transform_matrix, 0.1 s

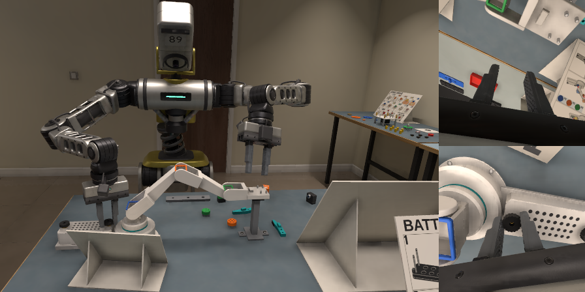R 504 -188 64, 0 0 -100, 40 -92 0, 25. L 557 214 232, 43 -13 -89, -13 97 -20, 37. Base. Camera 1268 3 513, -95 14 -28, 14 99 4
right matrix: 0.919 0.395 0.002 0.504 0.395 -0.919 -0.002 -0.188 0.001 0.002 -1.000 0.064; gripper: 0.025
left matrix: -0.892 -0.133 0.431 0.557 -0.207 0.970 -0.128 0.214 -0.401 -0.203 -0.893 0.232; gripper: 0.037
base: 0.000 0.000 0.000

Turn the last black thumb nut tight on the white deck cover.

right matrix: 0.994 -0.109 0.001 0.504 -0.109 -0.994 -0.003 -0.188 0.001 0.002 -1.000 0.065; gripper: 0.000
